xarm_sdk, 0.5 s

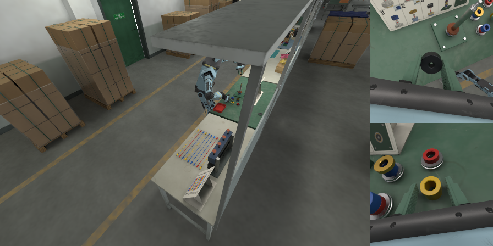R 417 -298 845, 84 2 -54, 2 -100 0, 53. L 461 156 1084, 31 -38 -87, -77 -64 0, 38. Base. Camera 442 -2267 2272, -28 67 -69, 94 32 -7
right.set_servo_cartesian([417.1, -297.6, 844.9, 179.9, -57.2, 1.2])
right.set_gripper_position(411)
left.set_servo_cartesian([460.6, 155.7, 1083.8, 179.7, -29.0, -50.3])
left.set_gripper_position(296)
base.move(0.0, 0.0, 0.0)

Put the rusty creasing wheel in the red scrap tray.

right.set_servo_cartesian([413.4, -289.5, 891.5, 179.9, -57.2, 1.7])
right.set_gripper_position(442)
left.set_servo_cartesian([460.5, 155.7, 1084.2, 179.7, -29.0, -50.3])
left.set_gripper_position(251)
base.move(0.0, -0.1, 0.0)
